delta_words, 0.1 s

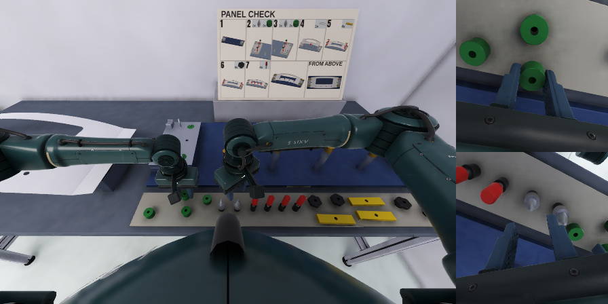R 24 405 232, 1 100 0, -80 1 -61, 38. L -144 465 255, 1 100 0, -100 1 0, 29. Base. Head 0 46. Camera 489, 0 72 70, 100 0 0

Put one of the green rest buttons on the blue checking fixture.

R right 0 L left 10 up 23 away 38 close 29
